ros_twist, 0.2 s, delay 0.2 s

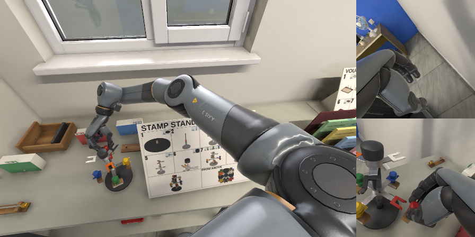R 560 50 115, -38 -5 -93, -13 99 0, 12, tips 17 31 124, 25 59 125, 6 60 124, -14 43 57. L 378 445 262, 0 0 -100, 91 -42 0, 42, tips 16 -18 123, 26 -76 124, 6 -76 124, -13 -40 67. Base. Camera 120 -40 627, 61 -35 -72, -49 -87 0

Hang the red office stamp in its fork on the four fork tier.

right_twist: {linear: {x: -0.020, y: -0.004, z: 0.002}, angular: {x: 0.01, y: -0.09, z: 0.08}}
right_gripper: {position: 0.000}
right_thumb: {thumb_x: 0.000, thumb_y: 0.000, thumb_z: 0.000}
right_index: {index_x: 0.000, index_y: 0.000, index_z: 0.000}
right_middle: {middle_x: 0.000, middle_y: 0.000, middle_z: 0.000}
right_ring: {ring_x: 0.000, ring_y: 0.000, ring_z: 0.000}
left_twist: {linear: {x: 0.000, y: 0.000, z: 0.000}, angular: {x: 0.00, y: 0.00, z: 0.00}}
left_gripper: {position: 0.042}
left_thumb: {thumb_x: 0.000, thumb_y: 0.000, thumb_z: 0.000}
left_index: {index_x: 0.000, index_y: 0.000, index_z: 0.000}
left_middle: {middle_x: 0.000, middle_y: 0.000, middle_z: 0.000}
left_ring: {ring_x: 0.000, ring_y: 0.000, ring_z: 0.000}
cmd_vel: {linear: {x: 0.000, y: 0.000}, angular: {z: 0.00}}
